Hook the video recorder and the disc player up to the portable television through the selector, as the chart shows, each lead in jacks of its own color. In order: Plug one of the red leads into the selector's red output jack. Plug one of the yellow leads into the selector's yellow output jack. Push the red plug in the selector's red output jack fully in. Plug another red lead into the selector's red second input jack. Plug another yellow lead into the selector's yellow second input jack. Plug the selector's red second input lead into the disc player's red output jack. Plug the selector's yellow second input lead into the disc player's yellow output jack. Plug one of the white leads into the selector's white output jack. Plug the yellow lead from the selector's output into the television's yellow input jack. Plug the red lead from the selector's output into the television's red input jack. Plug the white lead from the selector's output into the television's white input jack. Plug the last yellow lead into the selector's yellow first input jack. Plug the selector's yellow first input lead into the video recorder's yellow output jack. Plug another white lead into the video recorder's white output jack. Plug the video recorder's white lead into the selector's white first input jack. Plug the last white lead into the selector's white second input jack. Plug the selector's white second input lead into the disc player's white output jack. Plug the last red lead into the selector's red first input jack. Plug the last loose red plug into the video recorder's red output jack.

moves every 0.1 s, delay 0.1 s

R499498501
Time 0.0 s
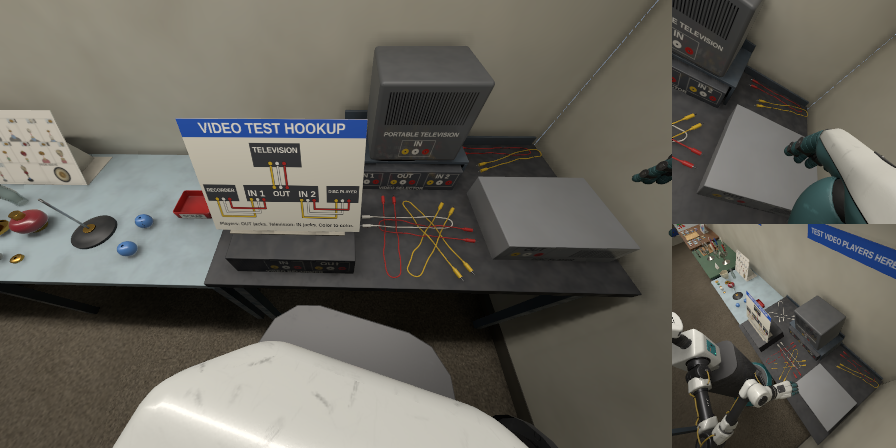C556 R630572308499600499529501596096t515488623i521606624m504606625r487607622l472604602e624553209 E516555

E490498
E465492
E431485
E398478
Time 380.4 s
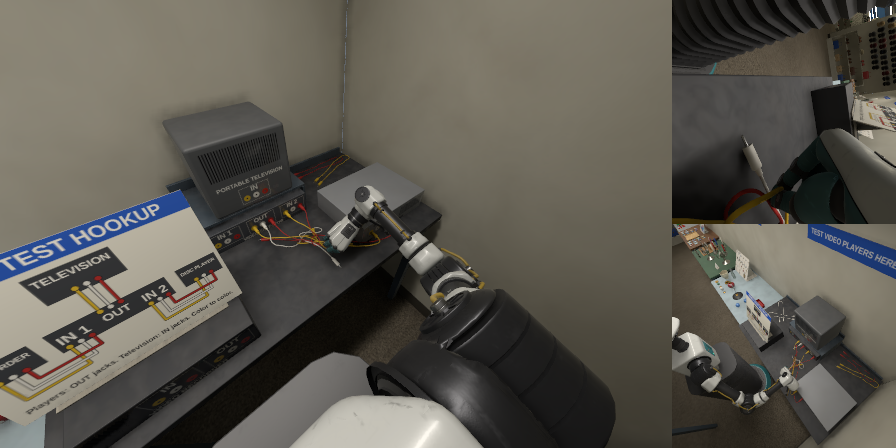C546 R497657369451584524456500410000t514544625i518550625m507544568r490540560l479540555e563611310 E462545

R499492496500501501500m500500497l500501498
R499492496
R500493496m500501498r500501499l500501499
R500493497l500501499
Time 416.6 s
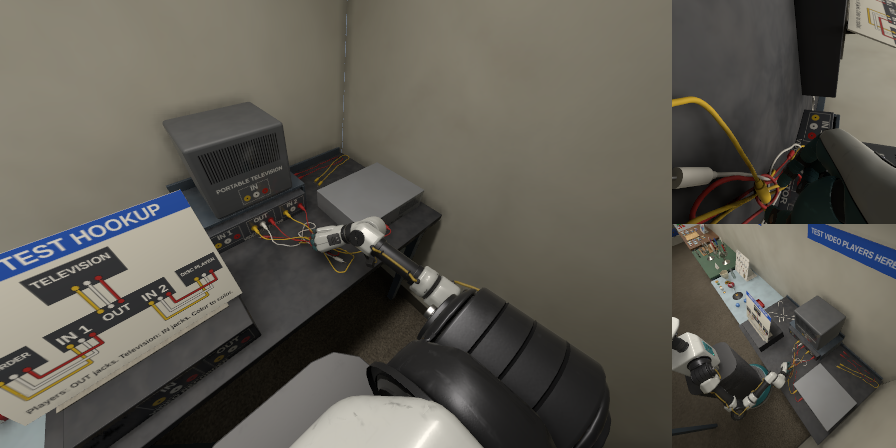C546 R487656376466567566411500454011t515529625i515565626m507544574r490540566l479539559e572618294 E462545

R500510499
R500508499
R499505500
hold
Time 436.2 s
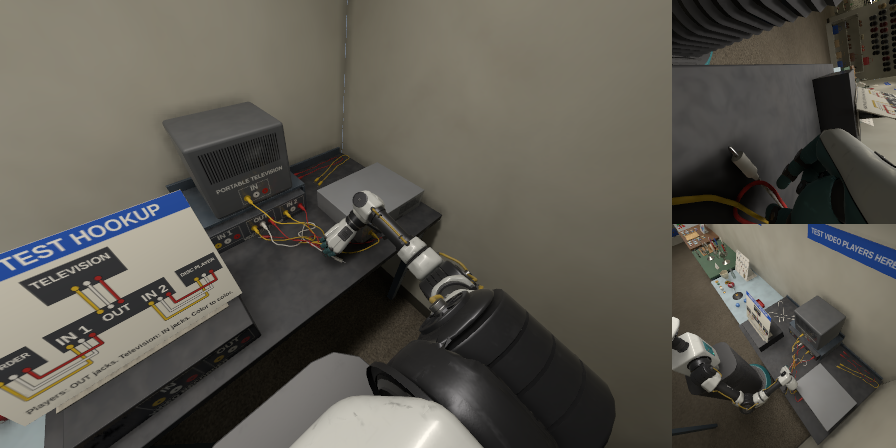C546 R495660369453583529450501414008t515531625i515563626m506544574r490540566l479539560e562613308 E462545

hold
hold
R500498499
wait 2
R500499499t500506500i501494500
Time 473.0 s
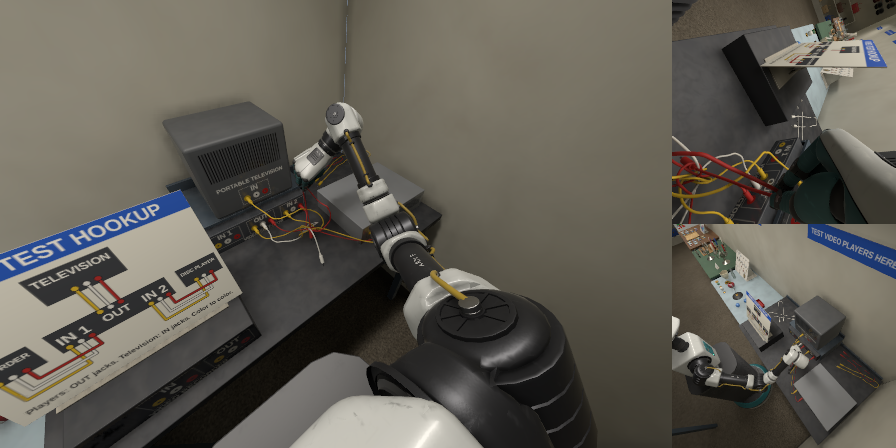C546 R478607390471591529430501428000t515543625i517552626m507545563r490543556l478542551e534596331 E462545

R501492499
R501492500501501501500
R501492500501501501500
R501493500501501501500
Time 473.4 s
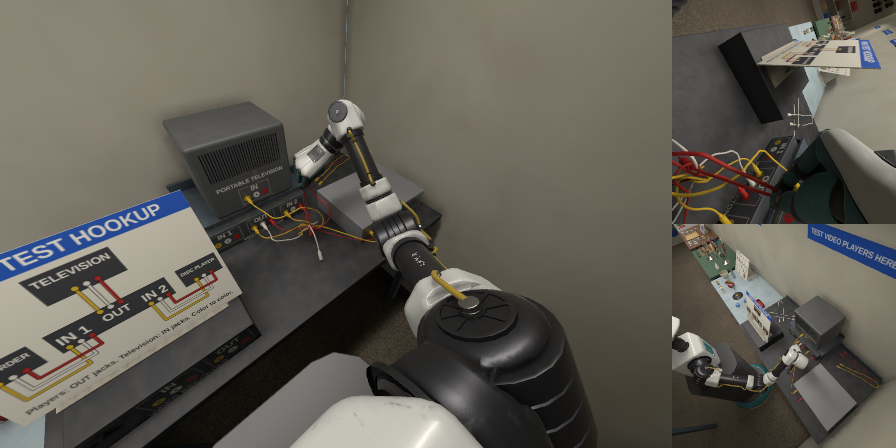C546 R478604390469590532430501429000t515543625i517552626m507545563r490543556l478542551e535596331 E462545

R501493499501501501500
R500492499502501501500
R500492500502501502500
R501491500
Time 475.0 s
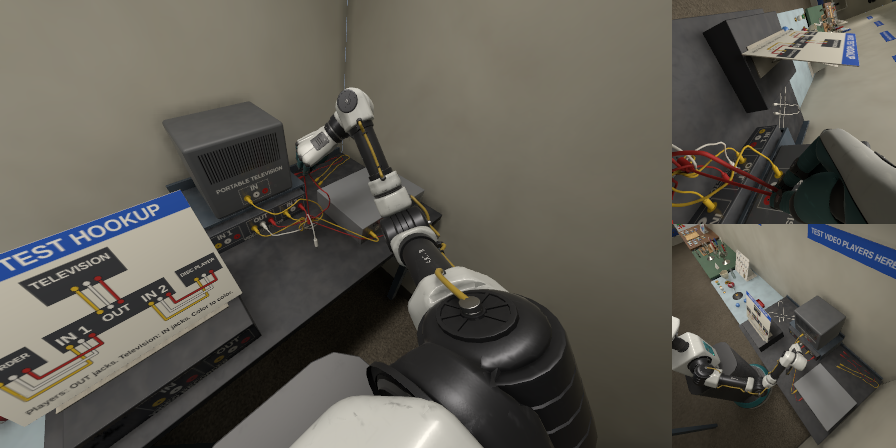C546 R479595393466586539425501433000t515543625i517552626m507545563r490543556l478542551e539593332 E462545

R500492499501501501500
R500494499
hold
hold
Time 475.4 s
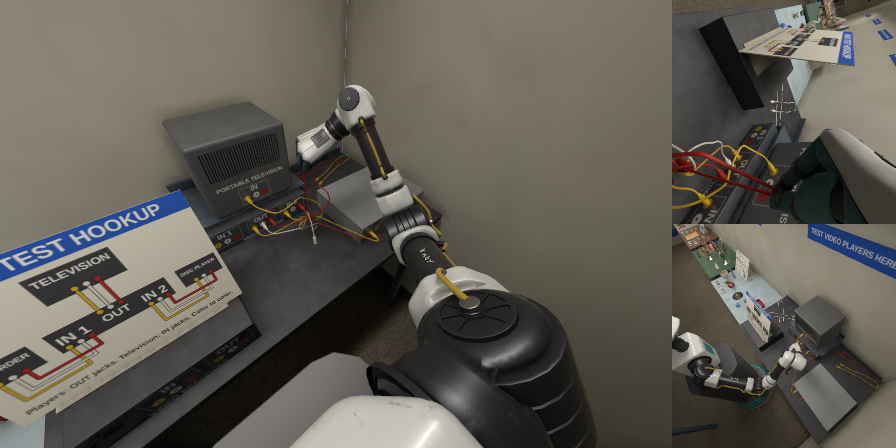C546 R479593393465585541425501434000t515543625i517552626m507545563r490543556l478542551e540593332 E462545

hold
hold
R500496498
hold
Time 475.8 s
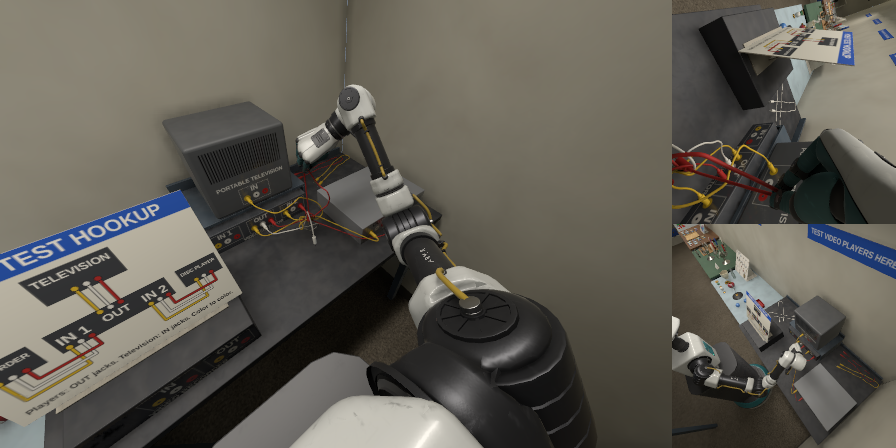C546 R479593393465585541425501434000t515543625i517552626m507545563r490543556l478542551e540593332 E462545

hold
R500497498
hold
hold
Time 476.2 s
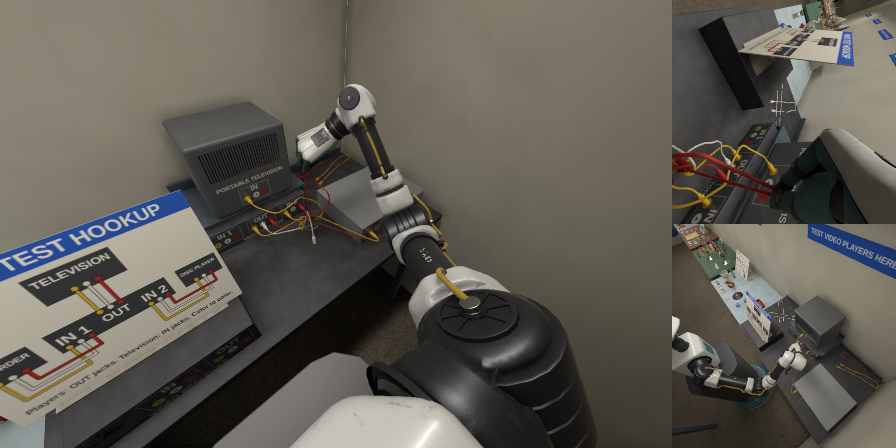C546 R479592393465585541425501434000t515543625i517552626m507545563r490543556l478542551e540593332 E462545

hold
hold
hold
hold
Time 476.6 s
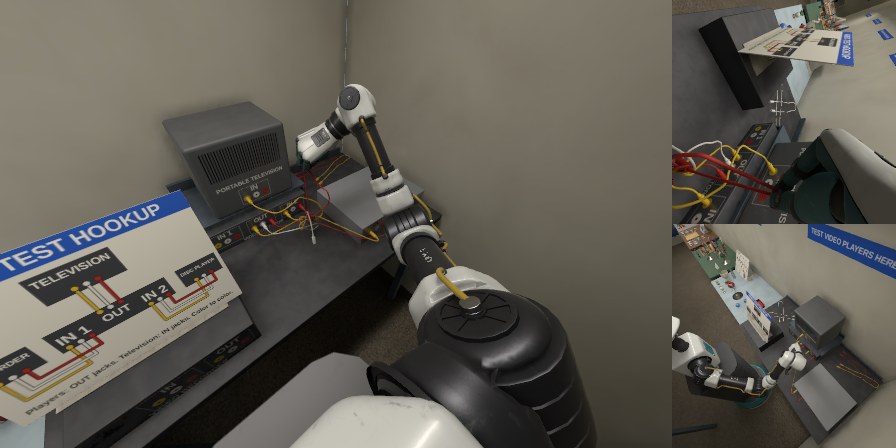C546 R479592393465585541425501434000t515543625i517552626m507545563r490543556l478542551e540593332 E462545

hold
hold
hold
hold
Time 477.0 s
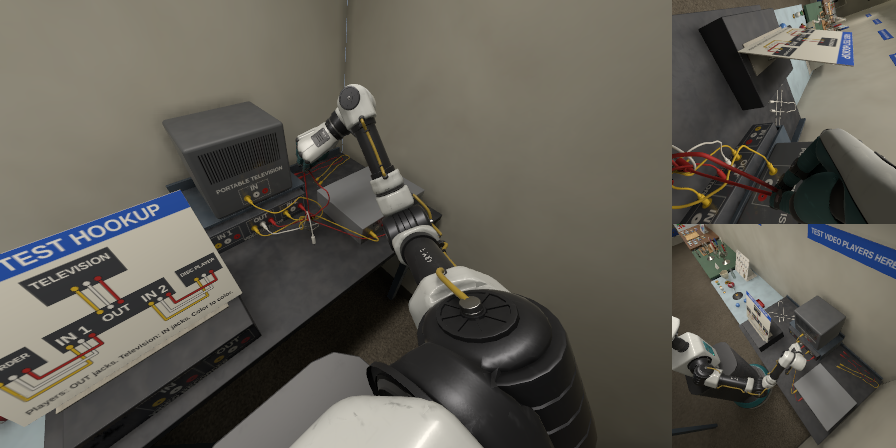C546 R479592393465585541425501434000t515543625i517552626m507545563r490543556l478542551e540593332 E462545

R502497497
R504496496
R506496495
R506496495
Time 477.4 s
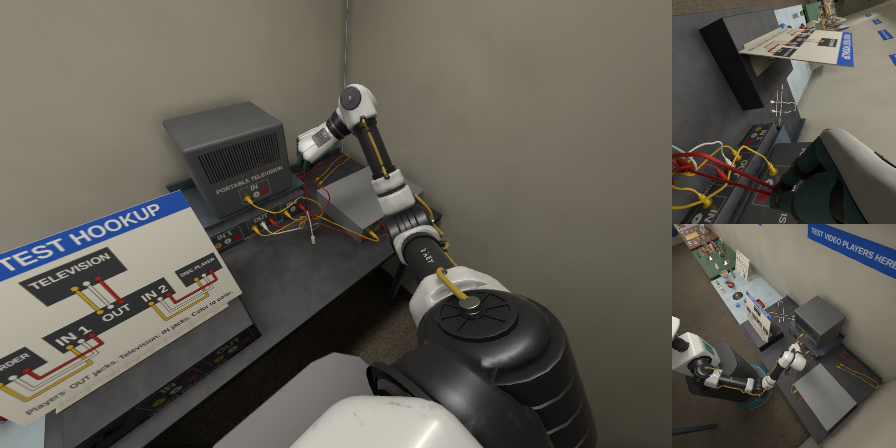C546 R480592393465585541425501434000t515543625i517552626m507545563r490543556l478542551e542593332 E462545

R505497495500500501500
R505496496
R505496495
R505496495
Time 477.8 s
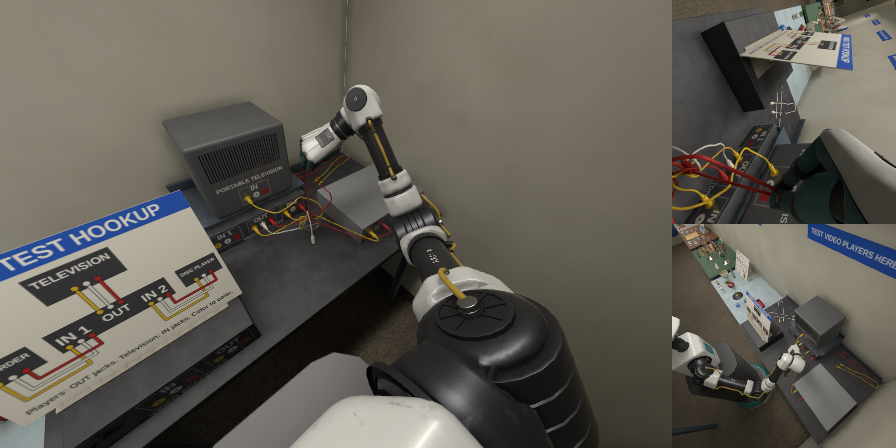C546 R482592391465584541424500434000t515543625i517552626m507545563r490543556l478542551e545592332 E462545

R505497495
R505496496
R505496496
R506496496
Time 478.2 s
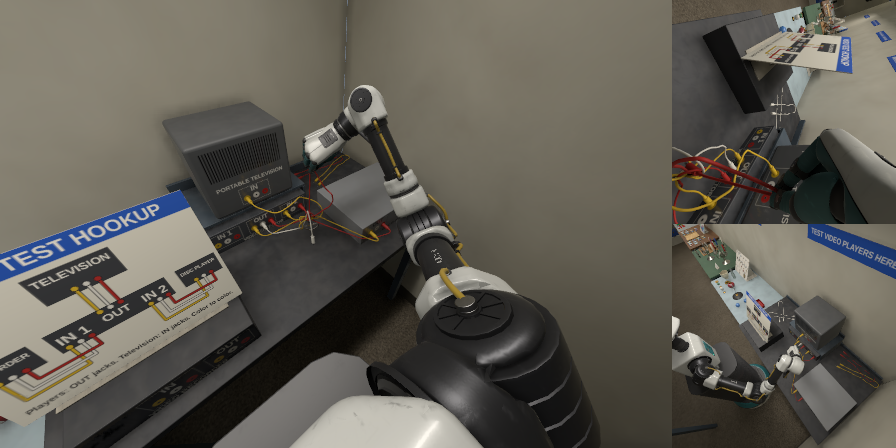C546 R484591390465584541424500434000t515543625i517552626m507545563r490543556l478542551e549592331 E462545

R506497495
R505497495
R505497495
R505497496
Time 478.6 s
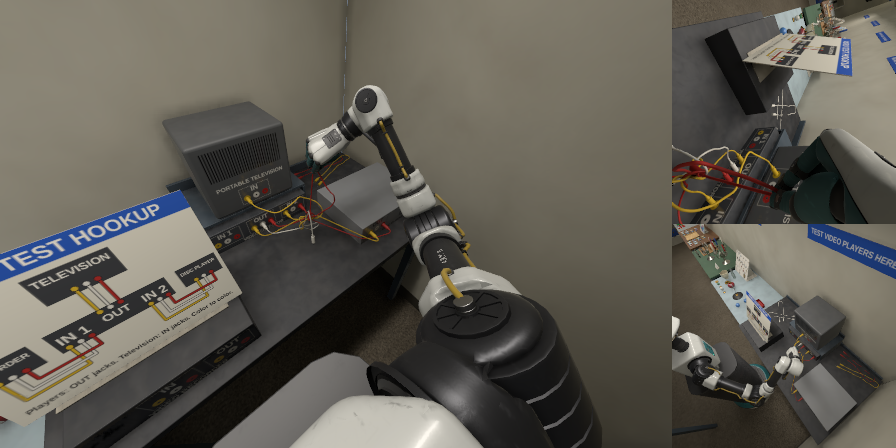C546 R486591389465584541424500435000t515543625i517552626m507545563r490543556l478542551e552591330 E462545

R506498496
R506498496
R506498495
R506498496
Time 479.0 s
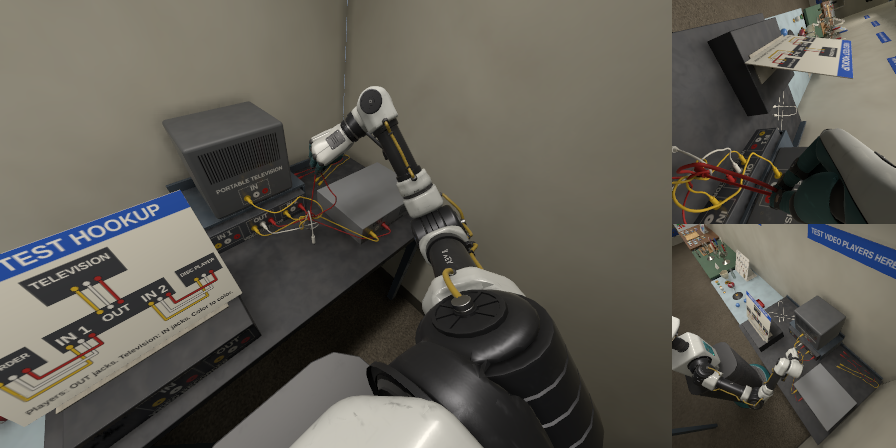C546 R489591388465584541424500434000t515543625i517552626m507545563r490543556l478542551e556591330 E462545

R506498496
R506498496
R506498496
R506498496
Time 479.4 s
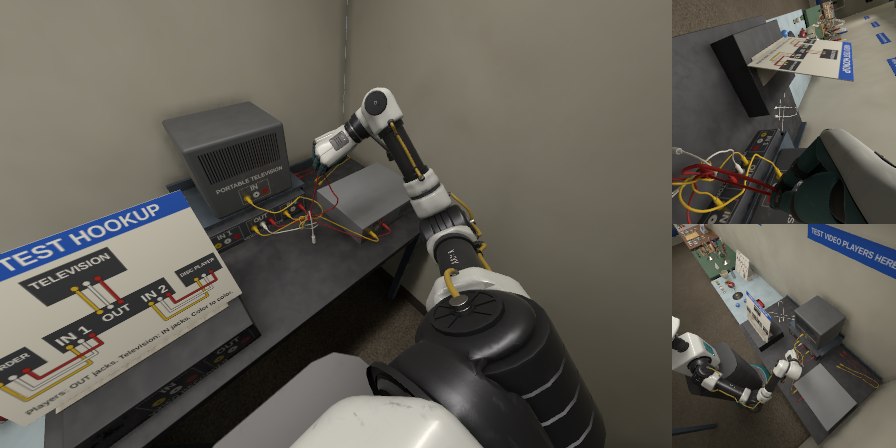C546 R491591387465584541424500434000t515543625i517552626m507545563r490543556l478542551e560589329 E462545

R506498495
R506498495
R506498495
R506498497
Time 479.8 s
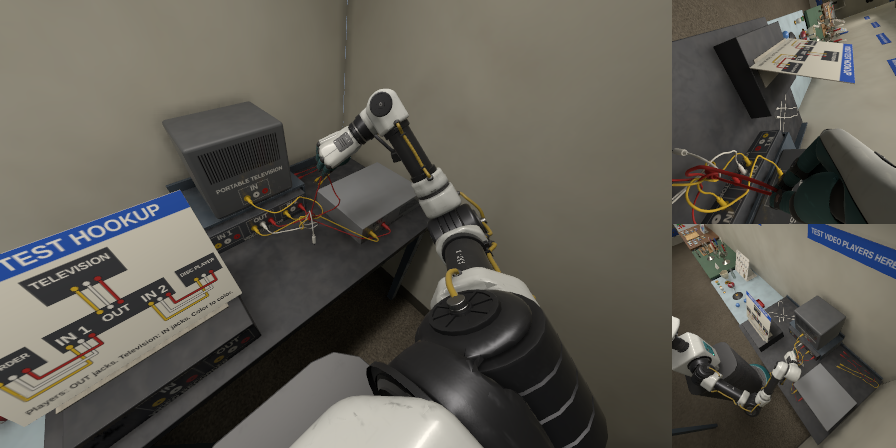C546 R493592386465584541424500434000t515543625i517552626m507545563r490543556l478542551e565588328 E462545

R506498497
R506498496
R506498496
R505498496
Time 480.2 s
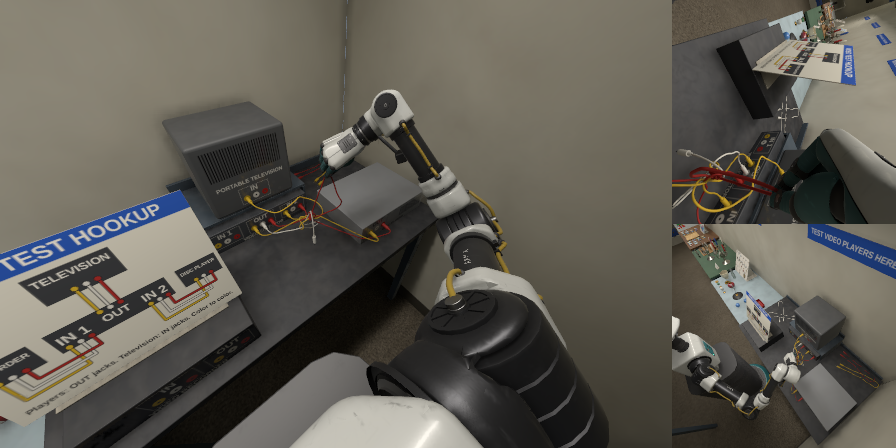C546 R496592385465584541424500434000t515543625i517552626m507545563r490543556l478542551e569586326 E462545

R506498496
R505498496
R504497496
hold
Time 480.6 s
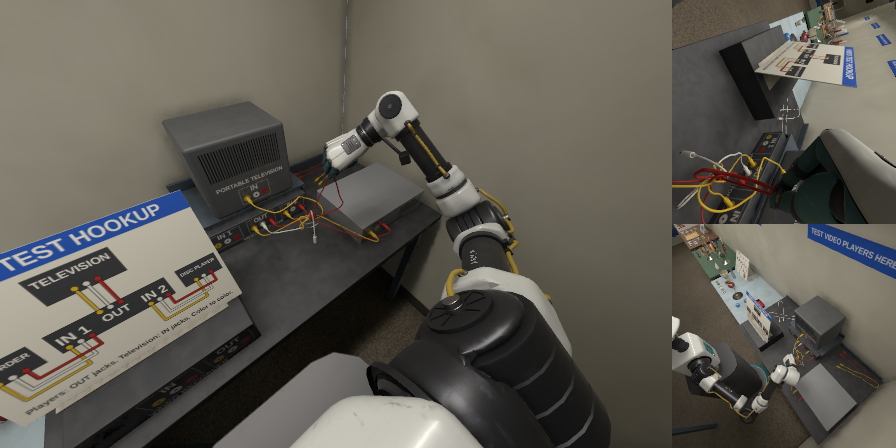C546 R498593385465584541424500434000t515543625i517552626m507545563r490543556l478542551e573583325 E462545

hold
hold
hold
hold
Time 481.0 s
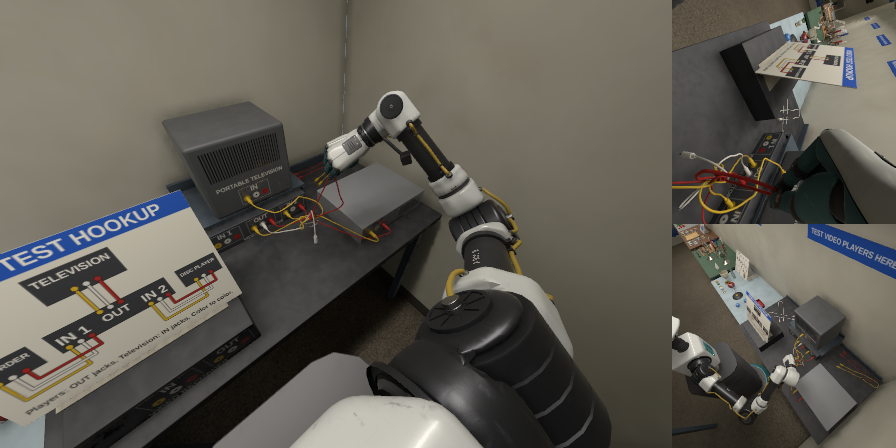C546 R498592384465584541424500434000t515543625i517552626m507545563r490543556l478542551e574583325 E462545

hold
hold
R498497499
R495497499
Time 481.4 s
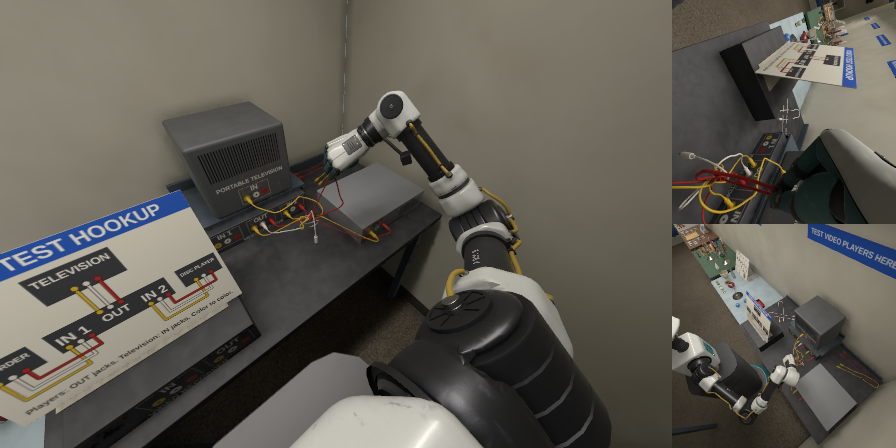C546 R498592384465584540425500434000t515543625i517552626m507545563r490543556l478542551e574583325 E462545

R493497499
R493496499501500500500
R493496499
R493496499
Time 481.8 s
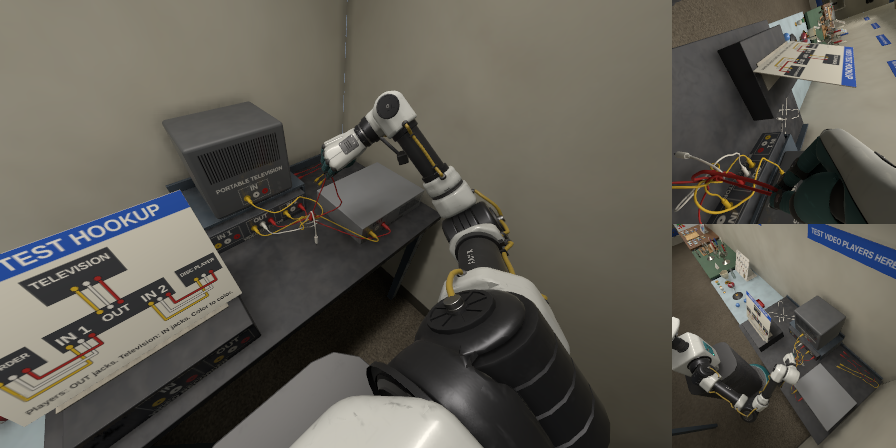C546 R496592385465584541425500434000t515543625i517552626m507545563r490543556l478542551e570585326 E462545

R494496498
R494496499
R494497499
R493497499
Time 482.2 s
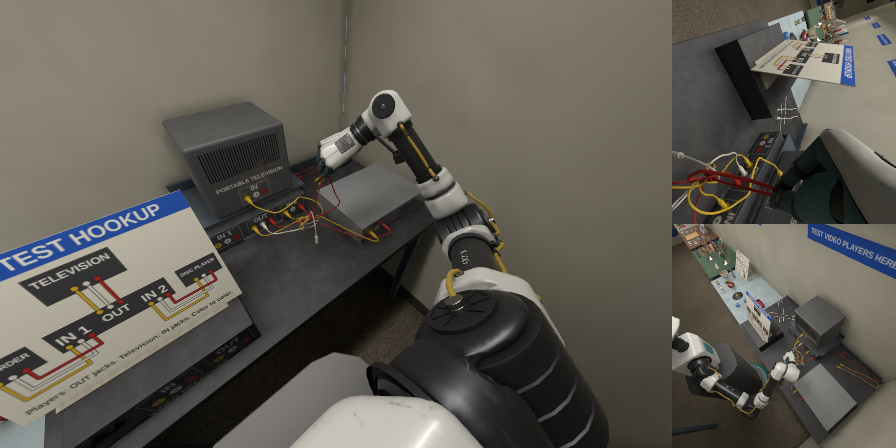C546 R494592385465584541425500434000t515543625i517552626m507545563r490543556l478542551e567587327 E462545

R494497499
R494496500
R494497500
R493497499
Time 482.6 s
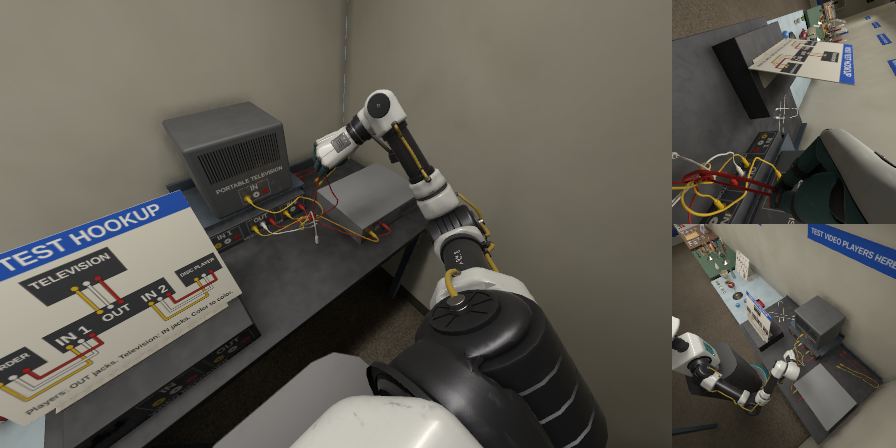C546 R491591385465584541425500434000t515543625i517552626m507545563r490543556l478542551e563589328 E462545

R493497499
R493496499
R494496499
R493496499
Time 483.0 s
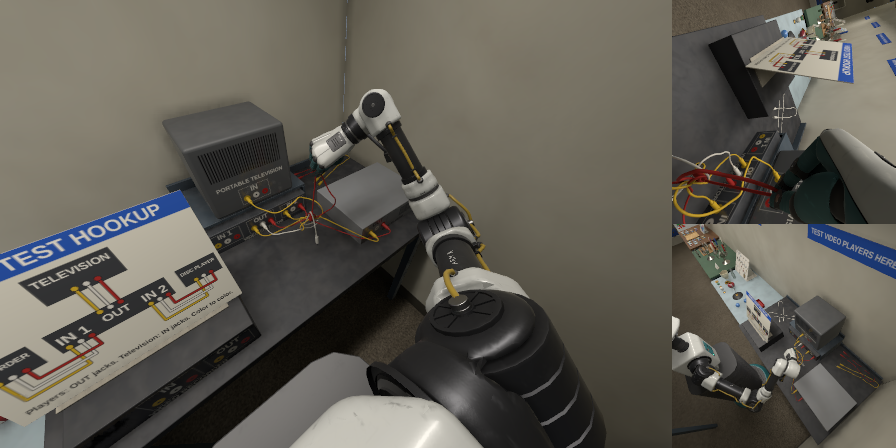C546 R489591386465584541424500434000t515543625i517552626m507545563r490543556l478542551e559591329 E462545

R493496499
R494497499
R494497499
R494497499
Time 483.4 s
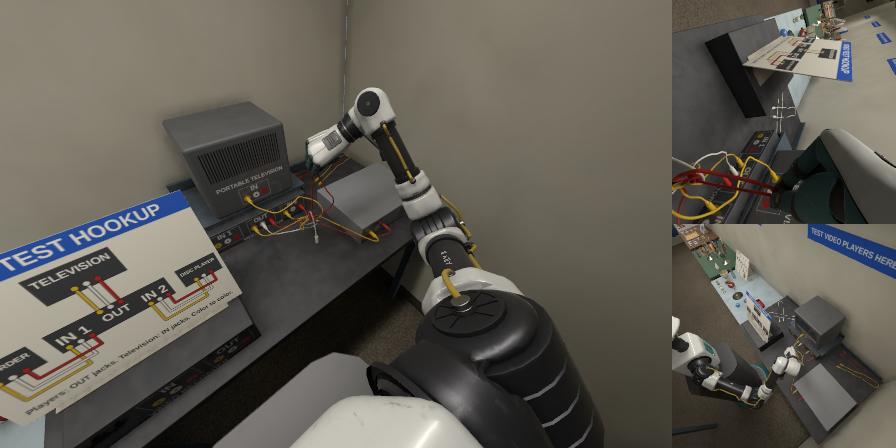C546 R486591386465584541425500434000t515543625i517552626m507545563r490543556l478542551e555592330 E462545

R494497499
R494497498
R494497498
R494497498
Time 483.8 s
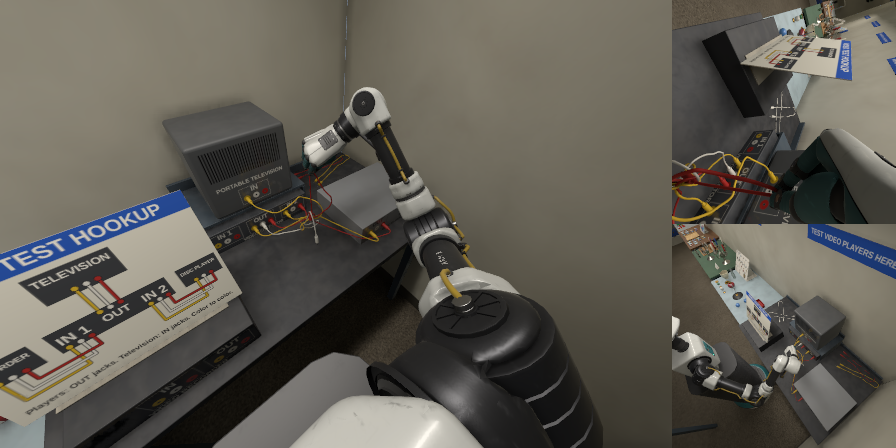C546 R483590386465584541425500434000t515543625i517552626m507545563r490543556l478542551e551593330 E462545

R494497498
R494497498
R493497498501499500500
R493498498
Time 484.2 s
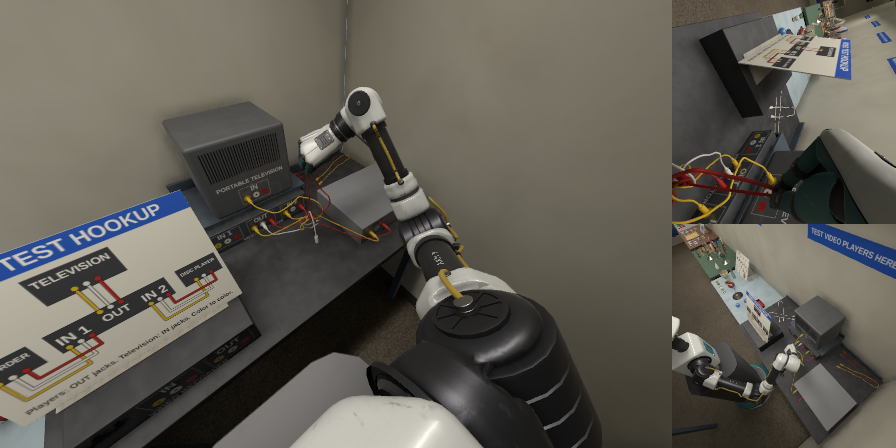C546 R481590386465584541425500434000t515543625i517552626m507545563r490543556l478542551e549593330 E462545

R493498498
R493498498
R493498497
R493498497
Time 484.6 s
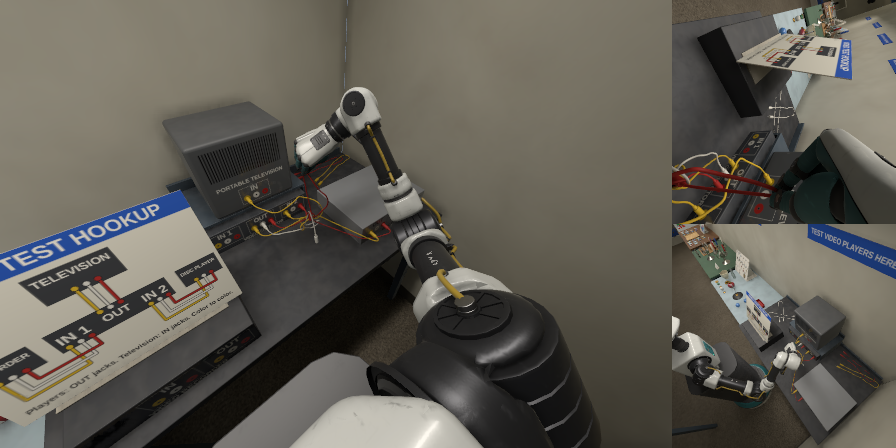C546 R479590386464584541425501434000t515543625i517552626m507545563r490543556l478542551e545594331 E462545

R493498497
R493498498
R493498498
R494498498
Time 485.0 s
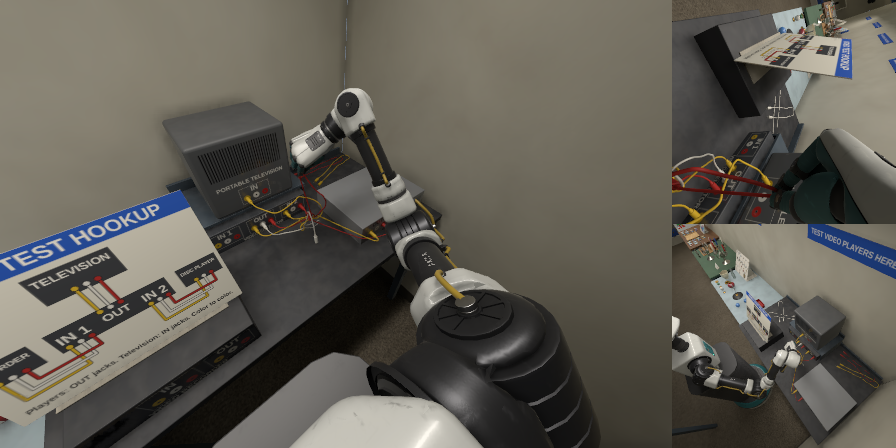C546 R476591386464584541425501434000t515543625i517552626m507545563r490543556l478542551e542595331 E462545

R494498497
R494498497
R494498497
R494498497
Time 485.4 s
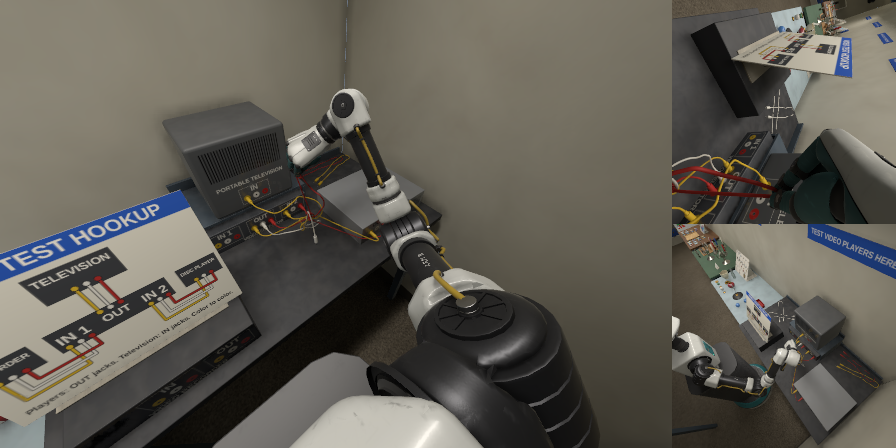C546 R474591386464584541425501434000t515543625i517552626m507545563r490543556l478542551e539596330 E462545

R494499497
R494499497
R494499497
R493499497
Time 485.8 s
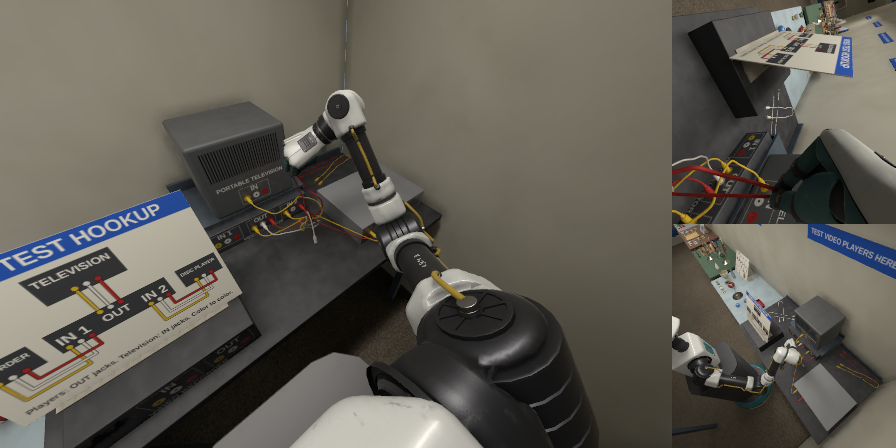C546 R471591385465584541425501434000t515543625i517552626m507545563r490543556l478542551e536597330 E462545

R493499497
R494499497
R494499497
R494499497500500500500
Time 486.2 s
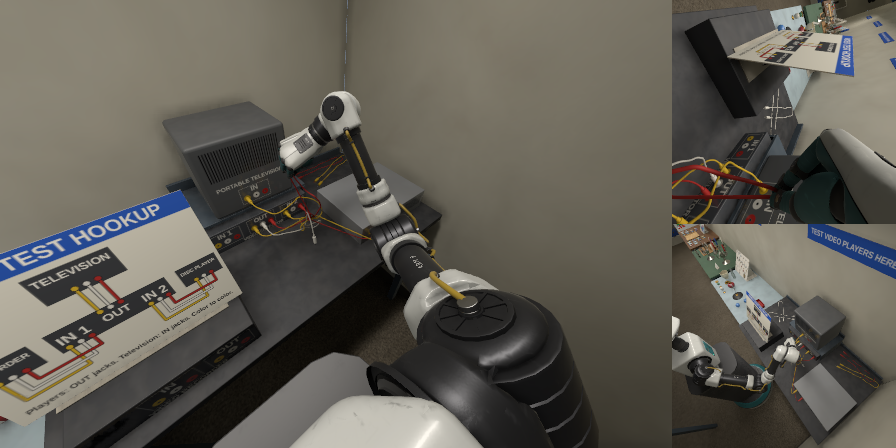C546 R469592385465584541425501434000t515543625i517552626m507545563r490543556l478542551e534598330 E462545

R494499497
R494499497
R494499497
R494499496
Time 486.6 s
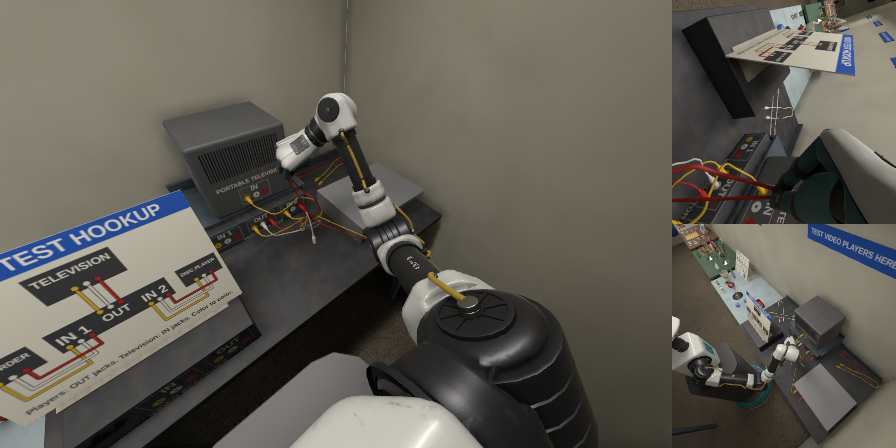C546 R467593384465584541425501434000t515543625i517552626m507545563r490543556l478542551e531599329 E462545

R494499496
R495499496
R495500496
R494500495
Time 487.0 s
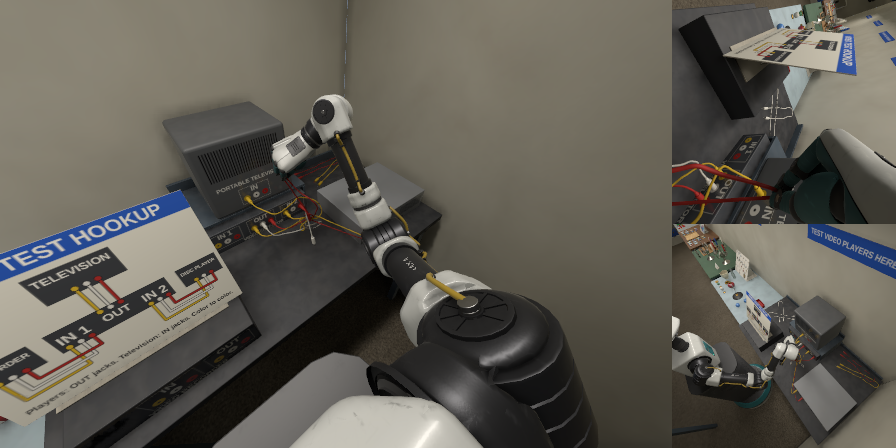C546 R465593384465584541425501434000t515543625i517552626m507545563r490543556l478542551e529599329 E462545

R494500495
R494500495
R494500496
R494500495
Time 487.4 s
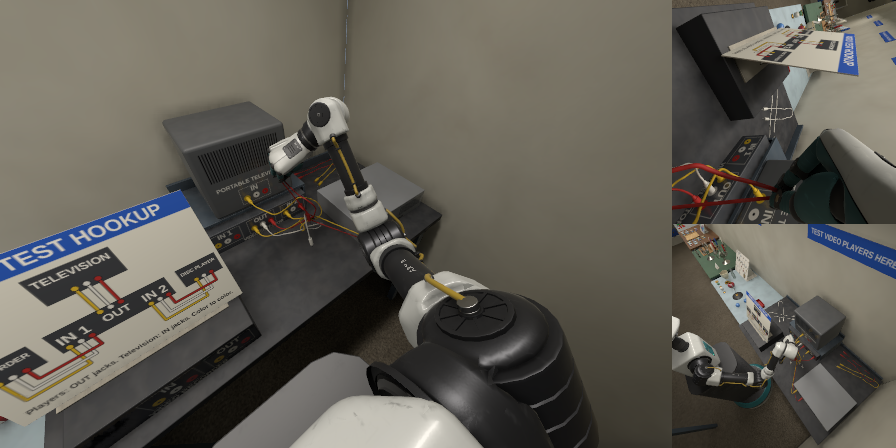C546 R463594382465584541425501434000t515543625i517552626m507545563r490543556l478542551e527600328 E462545

R495500495
R495500495
R495500495
R495500494
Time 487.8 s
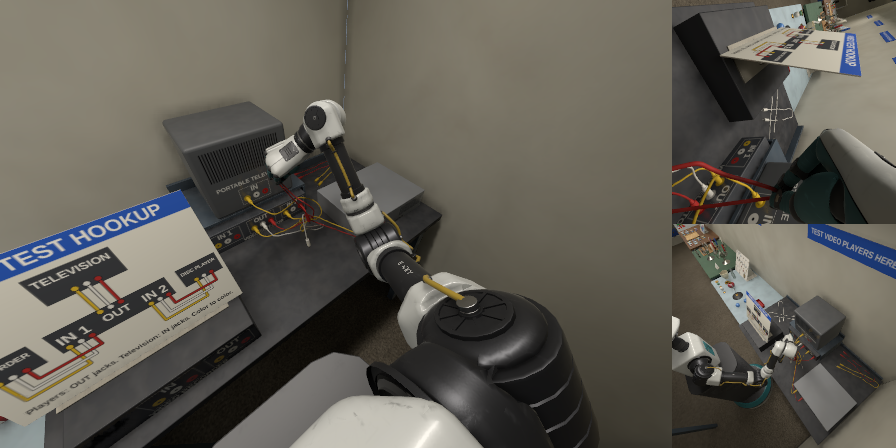C546 R461595381465584541425501434000t515543625i517552626m507545563r490543556l478542551e525602327 E462545

R495501494
R495501494
R496501495
R496500495
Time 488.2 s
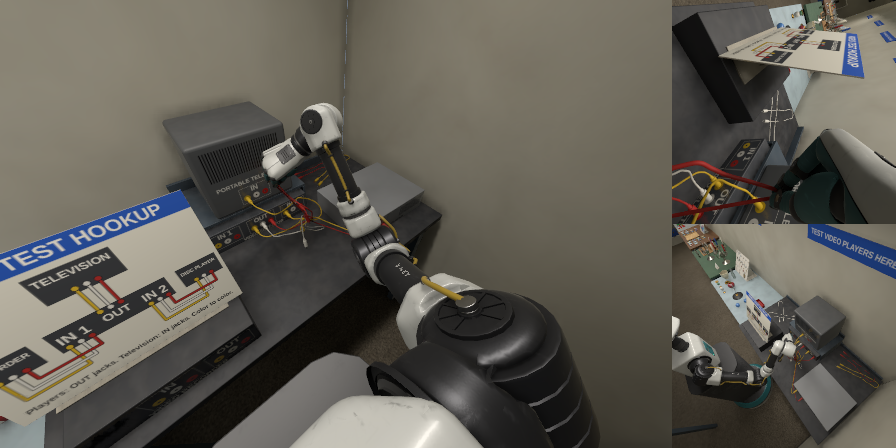C546 R459597380465584541425501434000t515543625i517552626m507545563r490543556l478542551e523603326 E462545

R496500494
R495501494
R496501494
R496501494
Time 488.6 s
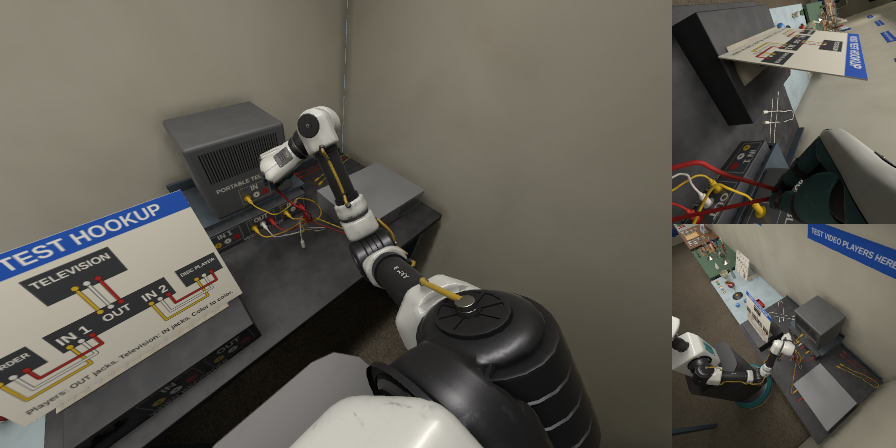C546 R457598378465584541425501434000t515543625i517552626m507545563r490543556l478542551e522604324 E462545

R497501494
R496501494
R496501494
R496501494
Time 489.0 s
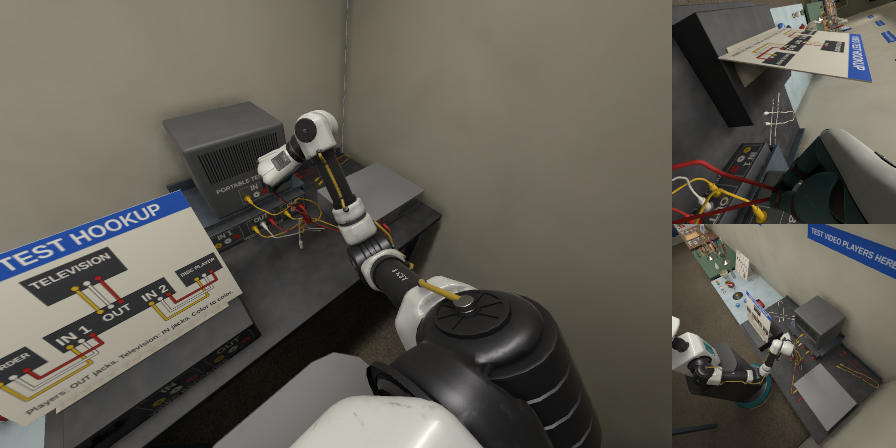C546 R456599377465584541425501434000t515543625i517552626m507545563r490543556l478542551e521606323 E462545

R497502494
R497501494
R497501494
R497501494
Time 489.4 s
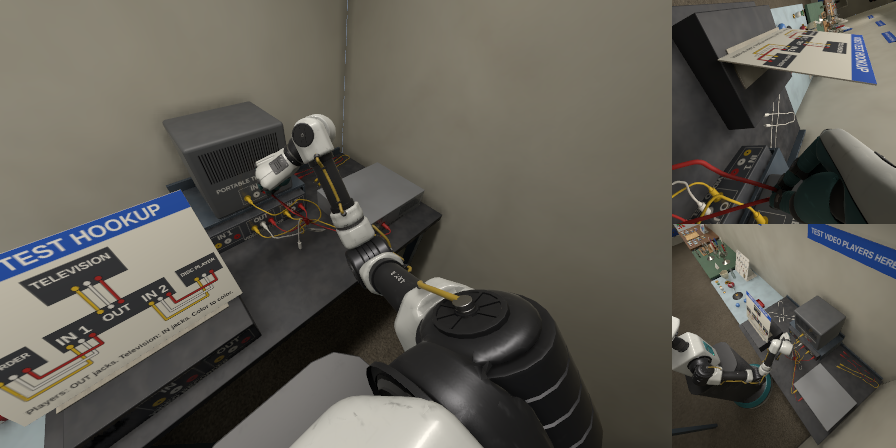C546 R455600375465584541425501434000t515543625i517552626m507545563r490543556l478542551e521607322 E462545

R496502494
R496502494
R496502494
R497501494
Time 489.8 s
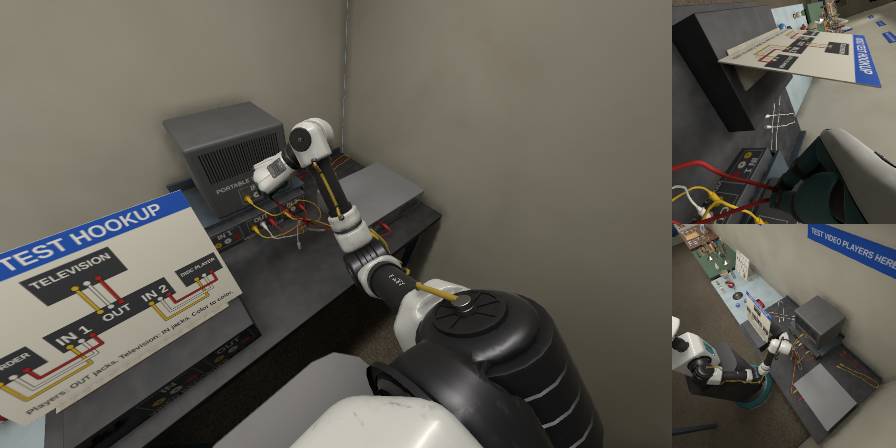C546 R454602373465584541425501434000t515543625i517552626m507545563r490543556l478542551e519609320 E462545

R497501494
R497501495
R498500496
hold
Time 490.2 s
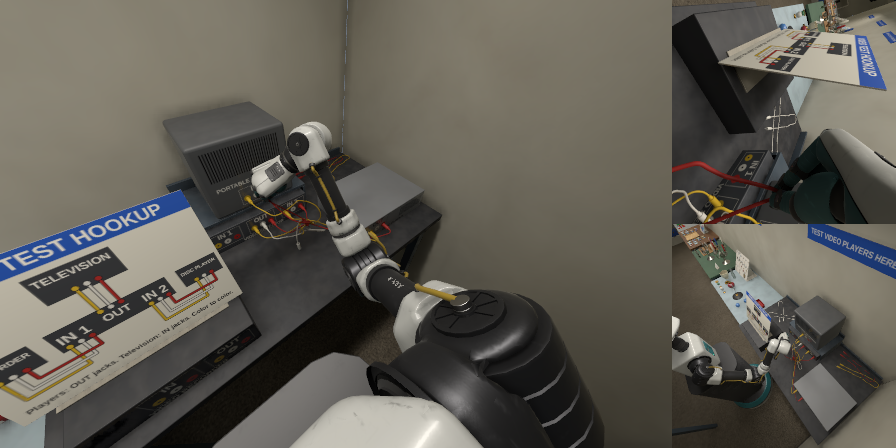C546 R453603372465584541425501434000t515543625i517552626m507545563r490543556l478542551e519610319 E462545

hold
hold
R499497497
R498496494
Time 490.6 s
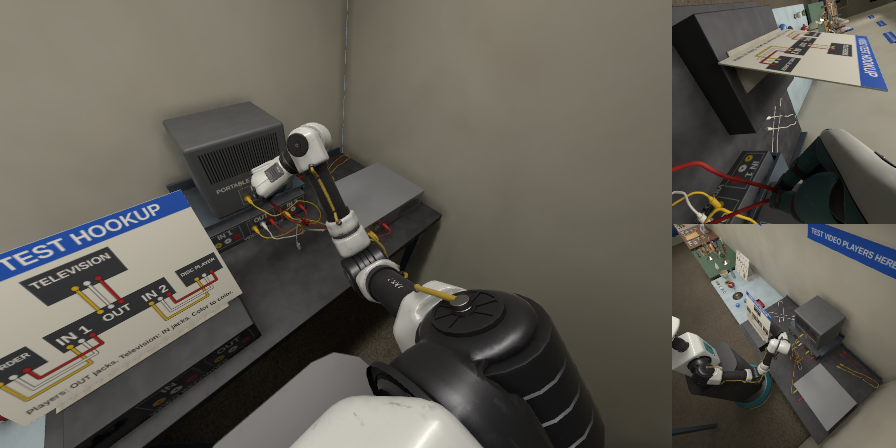C546 R452603371465584541425501434000t515543625i517552626m507545563r490543556l478542551e518610318 E462545

R497496493
R496496492
R497496493
R497496492
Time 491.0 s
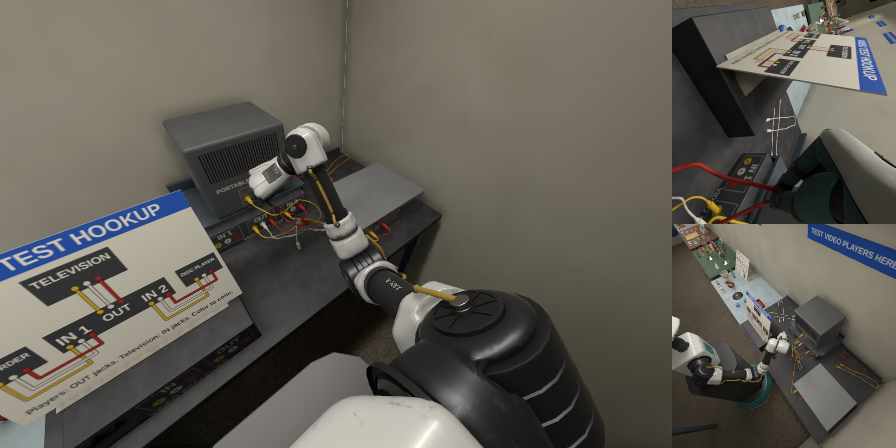C546 R451603369465584541425501434000t515543625i517552626m507545563r490543556l478542551e517611318 E462545

R498497492500500500500
R498497491
R498497492
R499497492500500500500
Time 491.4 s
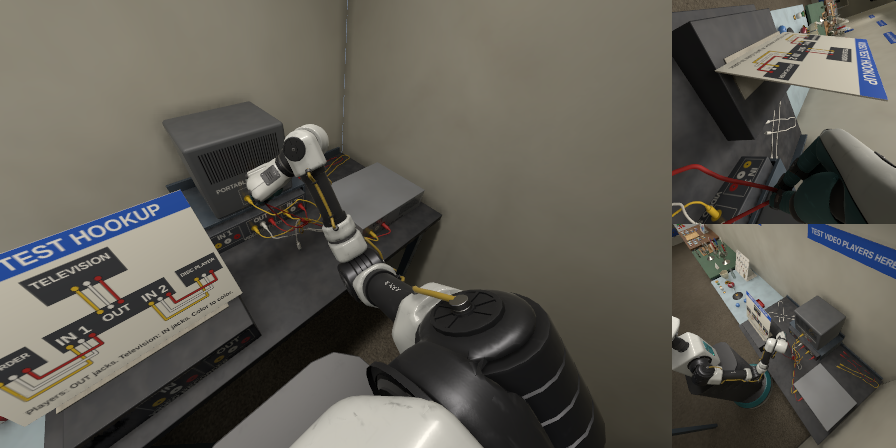C546 R451603367465584541425501434000t515543625i517552626m507545563r490543556l478542551e516612316 E462545

R500497492
R500497491
R501498492
R502499492
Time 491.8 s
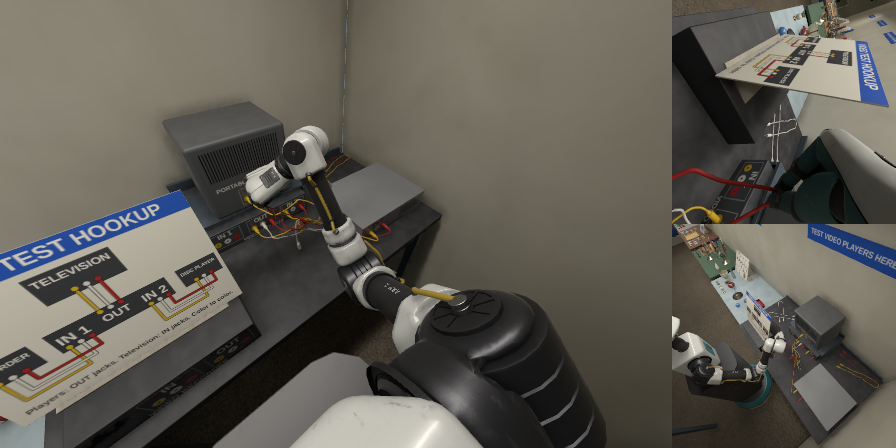C546 R451603365465584541425501434000t515543625i517552626m507545563r490543556l478542551e516613315 E462545

R502499493
R502498493
R502498493
R502499493
